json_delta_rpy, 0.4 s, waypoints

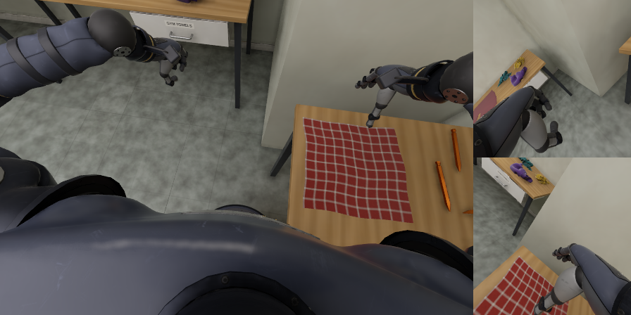R 467 -261 232, 0 0 -100, 99 13 0, 96, tips 15 -12 123, 21 106 124, 4 106 125, -13 107 122, -28 104 102. L 496 249 201, 0 0 -100, -98 21 0, 13, tips 18 -27 106, 18 -67 107, 6 -43 74, -10 -40 66, -21 -39 59. Base. Head 10 69. Camera 107 10 640, 36 6 -93, 17 -98 0

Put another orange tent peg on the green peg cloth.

{"right": {"position": {"x": -1.5, "y": 0.0, "z": 0.7}, "rotation": {"roll": 0.0, "pitch": -0.1, "yaw": 0.0}, "thumb": {"thumb_x": 0.0, "thumb_y": 0.1, "thumb_z": 0.0}}, "left": {"position": {"x": -1.4, "y": 0.1, "z": 0.7}, "rotation": {"roll": 0.0, "pitch": -0.1, "yaw": 0.0}, "grip": 0.14, "thumb": {"thumb_x": -0.1, "thumb_y": 0.4, "thumb_z": 0.5}, "index": {"index_x": 0.0, "index_y": 0.0, "index_z": -0.1}, "middle": {"middle_x": 0.1, "middle_y": -0.1, "middle_z": -0.5}, "ring": {"ring_x": 0.0, "ring_y": -0.1, "ring_z": 0.0}, "little": {"little_x": -0.2, "little_y": -0.4, "little_z": -0.4}}, "base": {"forward": 25.6, "left": 0.0, "turn_left": 0.0}}
